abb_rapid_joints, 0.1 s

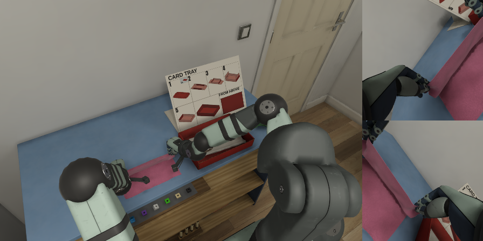R joints 121 14 44 108 36 32 -12, 570 -60 103, 24 4 -97, 96 15 25, 0, tips 13 38 104, 20 42 106, 4 42 105, -11 38 102. L joints 134 6 13 113 8 30 -7, 572 152 99, 24 -2 -97, -96 10 -25, 0, tips 12 -39 104, 20 -43 106, 3 -40 105, -11 -38 102. Torso joints 769. Base. Camera 8 190 911, 63 -33 -71, -46 -89 0
T_ROB_R: MoveAbsJ [121.4,13.9,43.9,107.8,36.3,31.9,-11.8], vmax, fine, tool0;
T_ROB_R: g_MoveTo 0.0;
T_ROB_R: Set_thumb [12.7,37.7,104.1];
T_ROB_R: Set_index [19.6,42.3,105.6];
T_ROB_R: Set_middle [3.8,41.8,105.3];
T_ROB_R: Set_ring [-11.0,38.2,101.7];
T_ROB_L: MoveAbsJ [133.8,6.2,12.6,113.2,8.3,29.9,-7.4], vmax, fine, tool0;
T_ROB_L: g_MoveTo 0.0;
T_ROB_L: Set_thumb [12.5,-39.3,104.2];
T_ROB_L: Set_index [20.4,-43.3,105.9];
T_ROB_L: Set_middle [2.8,-40.0,105.5];
T_ROB_L: Set_ring [-10.9,-37.8,101.8];
Set_torso [768.9];
Set_base [0.0,0.0,0.0];

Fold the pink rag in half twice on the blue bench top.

T_ROB_R: MoveAbsJ [119.8,14.5,44.1,110.9,36.9,37.5,-10.8], vmax, fine, tool0;
T_ROB_R: Set_thumb [14.8,57.1,95.0];
T_ROB_R: Set_index [15.9,28.0,99.1];
T_ROB_R: Set_middle [4.0,36.0,102.0];
T_ROB_R: Set_ring [-10.9,38.9,101.7];
T_ROB_L: MoveAbsJ [132.5,6.1,12.5,115.7,8.6,35.4,-6.5], vmax, fine, tool0;
T_ROB_L: Set_thumb [15.1,-57.9,95.5];
T_ROB_L: Set_index [15.7,-27.7,99.1];
T_ROB_L: Set_middle [3.9,-34.0,102.1];
T_ROB_L: Set_ring [-10.9,-37.9,101.8];
Set_torso [767.0];
Set_base [-0.2,0.0,0.0];
